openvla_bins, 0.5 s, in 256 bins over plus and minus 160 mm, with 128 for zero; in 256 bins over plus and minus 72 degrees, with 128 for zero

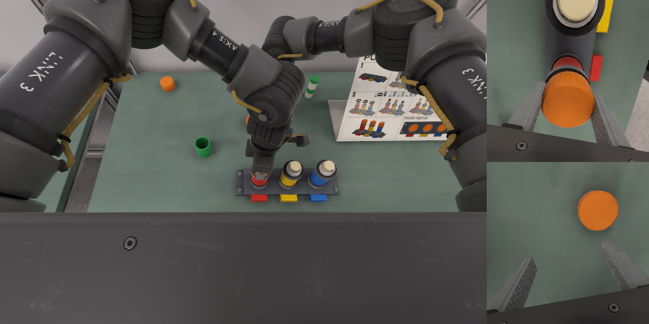R 89 -151 755, 1 41 91, -42 -82 37, 80. L 52 11 622, 0 42 91, -16 90 -41, 53. Base. Camera 715, 0 -41 -91

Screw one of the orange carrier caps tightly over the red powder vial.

128 128 128 128 128 128 185 128 128 128 128 170 222 99 128 128 128
